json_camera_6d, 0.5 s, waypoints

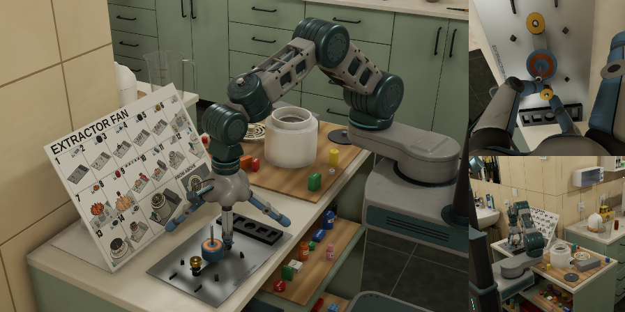R -15 166 1268, 1 88 48, -3 -48 88, 21, tips 0 -21 158, 125 0 137, 0 19 160, -129 0 133. Base. Camera 797, -1 -88 -47
{"arm": {"position": [-0.015, 0.166, 1.268], "rotation": [-0.999, 0.027, -0.022, -0.033, -0.476, 0.879], "gripper": 0.021, "thumb": [0.000, -0.021, 0.158], "index": [0.125, 0.000, 0.137], "middle": [0.000, 0.019, 0.160], "ring": [-0.129, 0.000, 0.133]}, "base": [0.000, 0.000, 0.000]}

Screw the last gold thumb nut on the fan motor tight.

{"arm": {"position": [-0.016, 0.166, 1.267], "rotation": [-0.956, 0.151, -0.253, -0.294, -0.452, 0.842], "gripper": 0.029, "thumb": [0.000, -0.026, 0.158], "index": [0.125, 0.000, 0.137], "middle": [0.000, 0.023, 0.159], "ring": [-0.129, 0.000, 0.133]}, "base": [0.000, 0.000, 0.000]}
